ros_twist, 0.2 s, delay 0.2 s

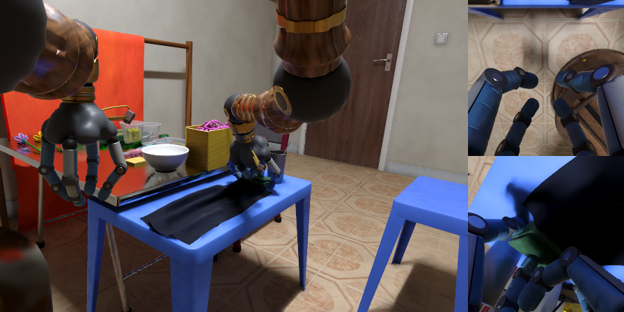R 830 -438 480, 39 -32 -86, 63 78 0, 95, tips 0 -53 180, -26 0 113, 0 61 180, -30 0 179. L 496 -10 567, 0 0 -100, 0 -100 0, 43, tips 0 34 179, 29 0 178, 0 -29 178, -29 0 178. Camera -122 -215 805, 96 -14 -25, -14 -99 5

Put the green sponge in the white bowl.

right_twist: {linear: {x: 0.000, y: 0.000, z: 0.000}, angular: {x: 0.00, y: 0.00, z: 0.00}}
right_gripper: {position: 0.063}
right_thumb: {thumb_x: 0.000, thumb_y: 0.000, thumb_z: 0.000}
right_index: {index_x: 0.000, index_y: 0.000, index_z: 0.000}
right_middle: {middle_x: 0.000, middle_y: -0.022, middle_z: -0.004}
right_ring: {ring_x: 0.000, ring_y: 0.000, ring_z: 0.000}
left_twist: {linear: {x: 0.000, y: 0.000, z: 0.000}, angular: {x: 0.00, y: 0.00, z: 0.00}}
left_gripper: {position: 0.030}
left_thumb: {thumb_x: 0.000, thumb_y: -0.043, thumb_z: -0.016}
left_index: {index_x: -0.047, index_y: 0.000, index_z: -0.022}
left_middle: {middle_x: 0.000, middle_y: 0.047, middle_z: -0.022}
left_ring: {ring_x: 0.047, ring_y: 0.000, ring_z: -0.022}
